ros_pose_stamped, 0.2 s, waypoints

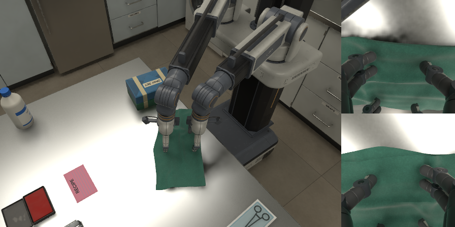R 634 214 909, 3 -3 -100, -55 -83 1, 62, tips 0 -40 145, 12 39 147, -12 40 147. L 544 273 910, 6 -6 -100, 55 83 -2, 63, tips 0 40 146, 12 -39 147, -12 -39 147. Camera 963 734 1810, -36 -53 -77, -82 57 0
right_pose: {position: {x: 0.6341, y: 0.2137, z: 0.9093}, orientation: {x: 0.957, y: -0.289, z: 0.018, w: 0.011}}
right_gripper: {position: 0.0622}
right_thumb: {thumb_x: 0.0000, thumb_y: -0.0401, thumb_z: 0.1453}
right_index: {index_x: 0.0115, index_y: 0.0389, index_z: 0.1466}
right_middle: {middle_x: -0.0115, middle_y: 0.0396, middle_z: 0.1468}
left_pose: {position: {x: 0.5441, y: 0.2726, z: 0.9101}, orientation: {x: 0.288, y: 0.957, z: -0.021, w: 0.039}}
left_gripper: {position: 0.0626}
left_thumb: {thumb_x: 0.0000, thumb_y: 0.0405, thumb_z: 0.1457}
left_index: {index_x: 0.0115, index_y: -0.0394, index_z: 0.1466}
left_middle: {middle_x: -0.0115, middle_y: -0.0389, middle_z: 0.1467}

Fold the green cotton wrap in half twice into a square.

right_pose: {position: {x: 0.6334, y: 0.2116, z: 0.9048}, orientation: {x: 0.957, y: -0.289, z: 0.021, w: 0.017}}
right_gripper: {position: 0.0626}
right_thumb: {thumb_x: 0.0000, thumb_y: -0.0403, thumb_z: 0.1453}
right_index: {index_x: 0.0115, index_y: 0.0386, index_z: 0.1465}
right_middle: {middle_x: -0.0115, middle_y: 0.0392, middle_z: 0.1468}
left_pose: {position: {x: 0.5444, y: 0.2724, z: 0.9056}, orientation: {x: 0.291, y: 0.956, z: -0.020, w: 0.036}}
left_gripper: {position: 0.0630}
left_thumb: {thumb_x: 0.0000, thumb_y: 0.0399, thumb_z: 0.1457}
left_index: {index_x: 0.0115, index_y: -0.0391, index_z: 0.1466}
left_middle: {middle_x: -0.0115, middle_y: -0.0386, middle_z: 0.1466}
